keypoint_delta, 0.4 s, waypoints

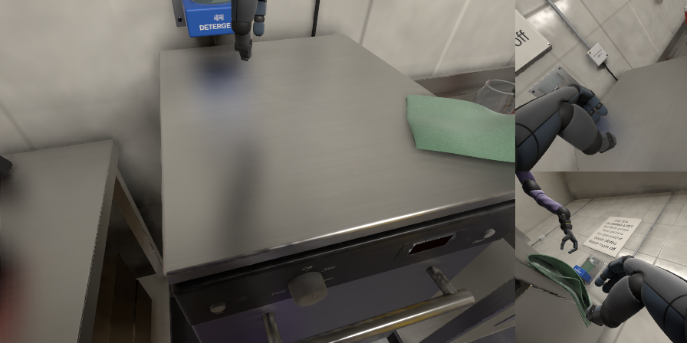R 392 209 350, -72 56 41, -48 -83 28, 34, tips 17 15 106, 26 65 107, 7 65 107. L -12 124 385, 6 95 30, -17 31 -94, 31, tips 17 -17 106, 26 -64 107, 7 -64 107. Head -15 44. Camera 1353, 0 70 72, 100 0 0

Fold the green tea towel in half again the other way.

R511491495518508507521520513t500500500i500500500m500500500 L500500500500499505499502496t500500500i500499500m500499500 E500500
